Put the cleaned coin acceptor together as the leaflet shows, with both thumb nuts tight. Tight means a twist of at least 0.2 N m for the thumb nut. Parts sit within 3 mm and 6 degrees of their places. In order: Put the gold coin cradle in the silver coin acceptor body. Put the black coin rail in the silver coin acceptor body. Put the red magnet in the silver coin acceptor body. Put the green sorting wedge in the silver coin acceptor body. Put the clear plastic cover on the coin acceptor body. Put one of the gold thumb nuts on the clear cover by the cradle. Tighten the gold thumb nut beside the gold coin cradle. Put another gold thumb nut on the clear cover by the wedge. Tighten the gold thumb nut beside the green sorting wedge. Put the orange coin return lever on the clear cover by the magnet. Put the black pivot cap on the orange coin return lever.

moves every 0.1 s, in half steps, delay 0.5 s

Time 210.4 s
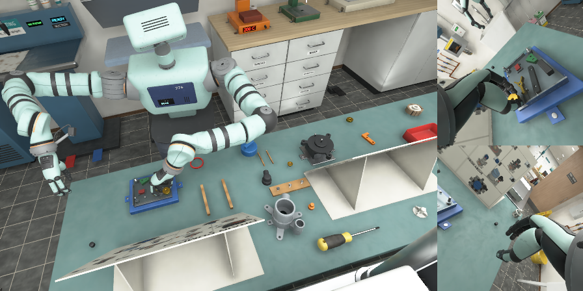C548 R370646350500600500526500403035t512516605i518563605m503563606e316601429 L440669357500600500591500540016t519477604i519450605m503446605e527632398

Lt495503500i499496500m501496500
L501498503500498500500t498499500
L502496501500490500500
L503496499500480500500
L504496499498472499500
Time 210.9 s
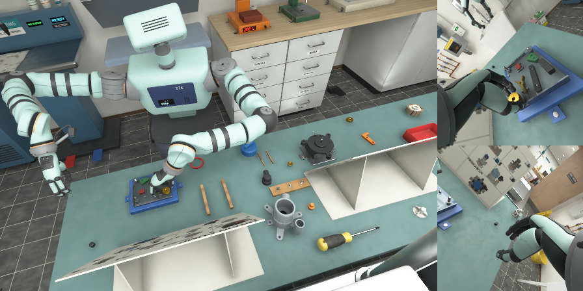C548 R370646350500600500526500403035t512516605i518563605m503563606e316601429 L440669357500600500591500540031t516484605i519439605m503440605e527632398

L504496501497468501500
L502496501499464502500
L501496503500464500500
L503496503500468500500
L503498503500474500500
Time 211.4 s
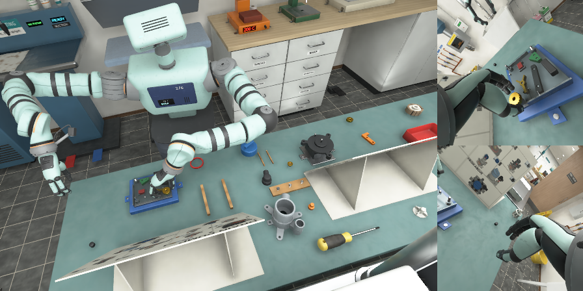C548 R370646350500600500526500403035t512516605i518563605m503563606e316601429 L440669356501600500587499550034t513484605i518437605m504437605e527630398

L501496503500484500500
hold
hold
Lt500497500i500502500m500502500
Lt500495500i500504500m500504500
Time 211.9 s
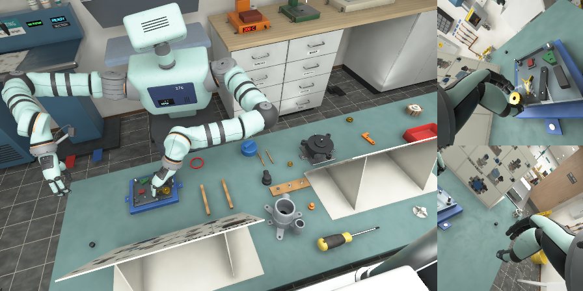C548 R370646350500600500526500403035t512516605i518563605m503563606e316601429 L441669356500600500566500575034t513484605i518437605m504437605e527626398

Lt500495500i500504500m500504500
Lt500495500i500504500m500504500
Lt500501500i500504500m500504500
Li500504500m500504500
L502498501i500504500m500504500
Li500504500m500504500
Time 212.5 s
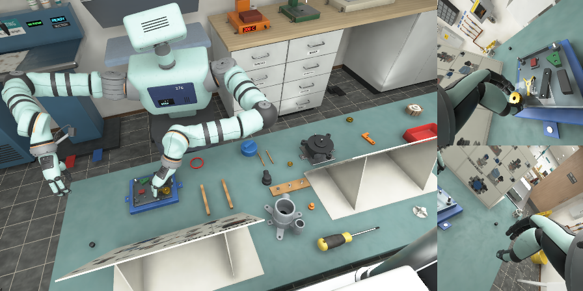C548 R370646350500600500526500403035t512516605i518563605m503563606e316601429 L441669356500600500563500578027t513481605i518441605m504441605e526626397

Li500504500m500504500
Li500499500m500505500
L503498503500502500500t500498500i500501500m499500500
L503498503500510500500t501483496i499510497m500504498
L501496503500518500500t502471490i499518493m500508496
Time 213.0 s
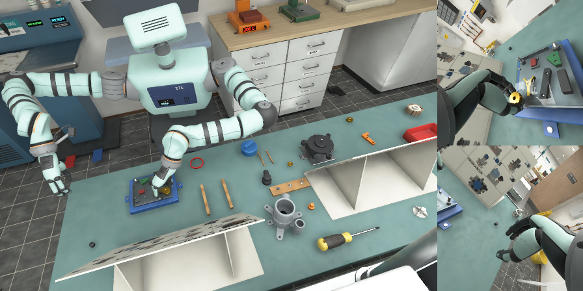C548 R370646350500600500526500403035t512516605i518563605m503563606e316601429 L441669356500600500563500578022t513482605i518446605m504447605e526626397

L501496503500524500500t502470488i499519492m501510495
L501496503500526500500t502468486i499521490m501511495
L499496502500526500500t502465484i498523489m501512495
L499496502500522500500t501463481i499526487m500513494
L501496503499514502500m500512494
Li499525487
